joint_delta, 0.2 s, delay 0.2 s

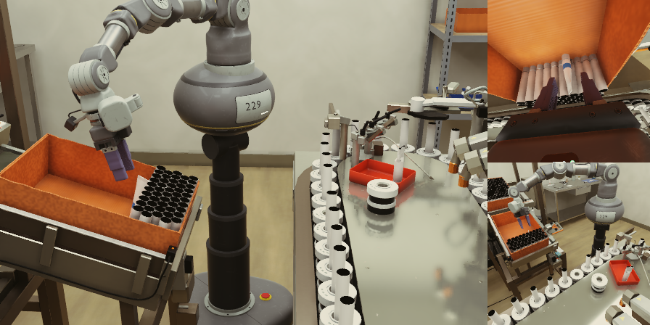R joints 77 80 36 41 -24 70 -102, 354 -576 137, 18 18 -97, -71 71 1, 46. Torso joints 385. Camera 1456 -1140 641, -71 60 -38, 65 76 -1

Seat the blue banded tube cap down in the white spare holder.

R498505498496498496499500
